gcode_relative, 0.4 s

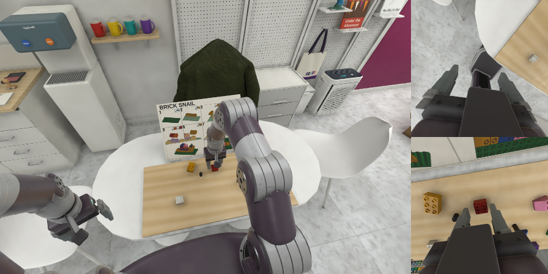R 494 -188 49, 0 0 -100, -2 -100 0, 48. L 265 263 238, 0 0 -100, 34 -94 0, 94. Base. Camera 18 -20 817, 64 -17 -75, -25 -97 0

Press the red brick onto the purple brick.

T1 G91 G1 X-0.1 Y-1.1 Z-17.3 A0.0 B0.1 C0.0 S21.6
